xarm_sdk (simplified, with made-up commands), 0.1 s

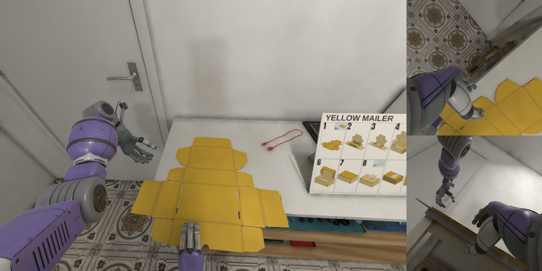R 319 65 763, 88 12 -47, 46 6 88, 53, tips 15 13 125, 21 81 125, 4 81 125, -13 81 122. L 576 246 852, -7 -89 -44, -6 -44 90, 50, tips 15 -14 124, 21 -80 126, 4 -80 125, -13 -80 122. Base. Camera 172 6 1314, 74 6 -67, 8 -100 0
right.set_servo_cartesian([318.7, 64.8, 763.4, 117.9, 0.0, 97.9])
right.set_gripper_position(467)
right.move_thumb(14.9, 13.0, 124.6)
right.move_index(20.9, 80.6, 125.1)
right.move_middle(4.0, 80.8, 125.4)
right.move_ring(-12.5, 81.2, 121.5)
left.set_servo_cartesian([575.9, 246.1, 852.5, 116.2, -1.1, -5.1])
left.set_gripper_position(447)
left.move_thumb(14.8, -14.3, 124.1)
left.move_index(21.0, -79.6, 125.5)
left.move_middle(4.0, -79.9, 125.1)
left.move_ring(-12.6, -80.3, 121.6)
base.move(0.0, 0.0, 0.0)

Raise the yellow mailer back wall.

right.set_servo_cartesian([318.5, 64.9, 763.5, 117.9, 0.0, 97.9])
right.set_gripper_position(370)
right.move_thumb(14.9, 19.7, 124.6)
right.move_index(21.0, 75.7, 125.1)
right.move_middle(4.0, 75.9, 125.4)
right.move_ring(-12.5, 76.3, 121.6)
left.set_servo_cartesian([575.9, 246.0, 852.5, 116.3, -1.2, -5.2])
left.set_gripper_position(445)
left.move_thumb(14.8, -14.1, 124.1)
left.move_index(21.0, -79.8, 125.5)
left.move_ring(-12.6, -80.1, 121.6)
base.move(-0.1, -0.1, 0.0)
